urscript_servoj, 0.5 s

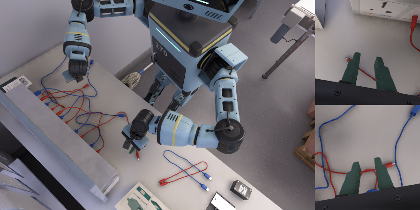R joints 105 28 -104 88 -103 102 -29, 512 -243 118, 0 -50 -87, -100 1 0, 27. L joints 116 47 -114 110 -106 66 -106, 507 243 123, 32 3 -95, 11 -99 0, 27. Torso joints 489. Base. Camera 685 452 1008, -42 -30 -86, -76 63 15
servoj([1.8412, 0.4864, -1.8216, 1.5334, -1.8013, 1.7873, -0.5120]) # right
rq_move(193) # right
servoj([2.0279, 0.8252, -1.9954, 1.9214, -1.8580, 1.1559, -1.8561]) # left
rq_move(192) # left
set_torso([0.489])
set_base([0.000, 0.000, 0.0000])

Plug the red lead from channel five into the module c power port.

servoj([1.8449, 0.3927, -1.9034, 1.2223, -1.4331, 1.7909, 0.0023]) # right
servoj([2.1302, 1.2097, -2.0385, 2.0165, -1.7047, 1.2312, -2.2612]) # left
